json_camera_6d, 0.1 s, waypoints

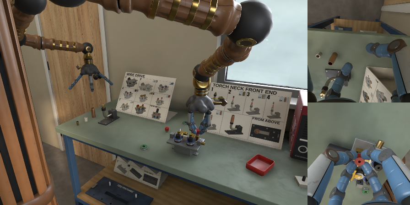R 218 131 1032, 1 94 35, -83 20 -52, 20, tips 0 -18 179, 20 0 180, 0 22 180, -19 0 180. L -454 -106 1537, 1 94 35, -33 -32 89, 50, tips 0 35 179, 146 0 157, 0 -35 179, -146 0 158. Base. Camera 606, -1 -94 -35
{"right": {"position": [0.218, 0.131, 1.032], "rotation": [0.556, 0.285, -0.780, -0.831, 0.205, -0.517], "gripper": 0.020, "thumb": [0.000, -0.018, 0.179], "index": [0.020, 0.000, 0.180], "middle": [0.000, 0.022, 0.180], "ring": [-0.019, 0.000, 0.180]}, "left": {"position": [-0.454, -0.106, 1.537], "rotation": [-0.943, 0.128, -0.306, -0.332, -0.325, 0.886], "gripper": 0.050, "thumb": [0.000, 0.035, 0.179], "index": [0.146, 0.000, 0.157], "middle": [0.000, -0.035, 0.179], "ring": [-0.146, 0.000, 0.158]}, "base": [0.000, 0.000, 0.000]}

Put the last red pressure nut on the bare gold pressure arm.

{"right": {"position": [0.219, 0.132, 1.032], "rotation": [0.550, 0.289, -0.783, -0.835, 0.206, -0.510], "gripper": 0.003, "thumb": [0.000, -0.009, 0.174], "index": [0.003, 0.001, 0.171], "middle": [0.000, 0.006, 0.172], "ring": [-0.004, 0.000, 0.171]}, "left": {"position": [-0.453, -0.106, 1.538], "rotation": [-0.943, 0.127, -0.309, -0.334, -0.323, 0.886], "gripper": 0.050, "thumb": [0.000, 0.035, 0.179], "index": [0.145, 0.000, 0.157], "middle": [0.000, -0.036, 0.179], "ring": [-0.146, 0.000, 0.158]}, "base": [0.000, 0.000, 0.000]}
